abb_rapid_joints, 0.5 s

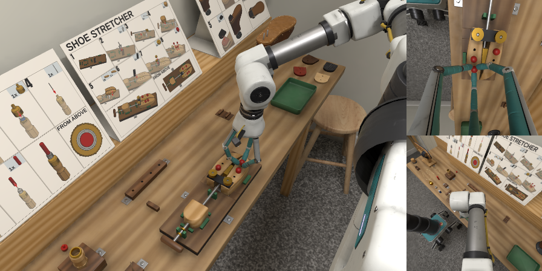R joints 93 84 -120 119 -108 65 -111, 345 -376 71, 6 -4 -100, 87 -48 7, 12, tips 0 -11 198, 10 6 198, -12 6 199. Torso joints 422. Base. Camera 105 273 835, 36 -63 -69, -87 -50 0
MoveAbsJ [93.2,83.6,-119.8,118.5,-108.4,65.1,-111.3], vmax, fine, tool0;
g_MoveTo 11.5;
Set_thumb [0.0,-11.2,198.4];
Set_index [10.0,6.2,198.4];
Set_middle [-12.0,6.4,198.6];
Set_torso [422.0];
Set_base [0.0,0.0,0.0];

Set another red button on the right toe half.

MoveAbsJ [92.7,83.2,-120.0,118.3,-108.8,64.5,-110.9], vmax, fine, tool0;
g_MoveTo 0.0;
Set_thumb [0.0,-0.1,194.6];
Set_index [-6.0,-0.9,192.4];
Set_middle [6.0,-2.6,191.6];
Set_base [0.0,-0.1,0.0];
